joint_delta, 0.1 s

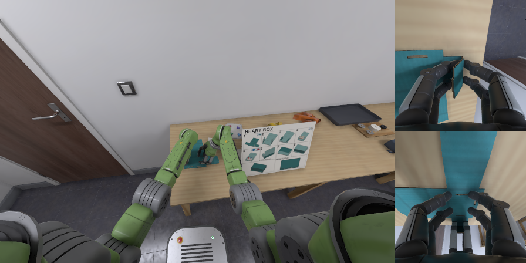R joints -4 2 41 54 163 121 -40, 523 -61 26, -5 41 -91, -99 -11 0, 30, tips 18 -23 147, 18 23 147, -18 23 147, -18 -23 147. L joints -23 0 64 23 25 -117 -25, 511 84 17, -2 28 -96, -5 96 28, 1, tips 18 11 145, 18 -5 143, -18 -6 143, -18 11 146. Torso joints 729. Base. Head -3 49. Camera 109 -4 773, 65 -4 -76, -6 -100 0

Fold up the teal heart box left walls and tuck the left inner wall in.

R501501492498510489502504t500498500i500502502m500500500r500500500 L499504497498501501500503t500501499i500497500m500497500r500500498 B500500500
